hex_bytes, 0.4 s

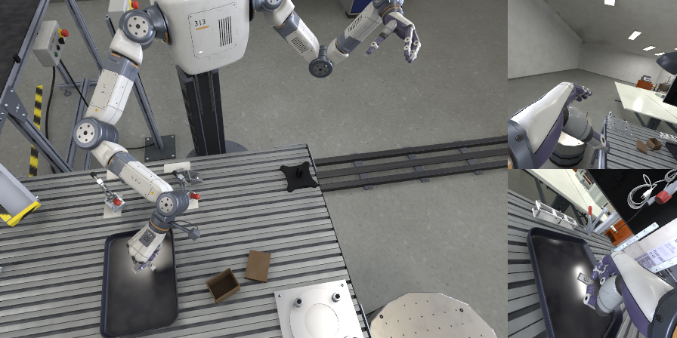R -305 933 279, -26 96 -14, -55 -26 -79, 4, tips 18 32 107, 19 58 109, 6 44 65, -10 42 57, -22 41 52. L 405 551 786, -48 47 -74, -64 39 66, 96, tips 15 12 123, 21 -106 124, 4 -106 125, -13 -107 122, -28 -104 102. Base. Camera 1001, 2 83 56, 100 -2 0

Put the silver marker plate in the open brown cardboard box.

97C7A17276A07DF4A8FF9800800800800800800800800800800800800800800800800800800800800800000800800800800800800800800800800800800800800800800800800
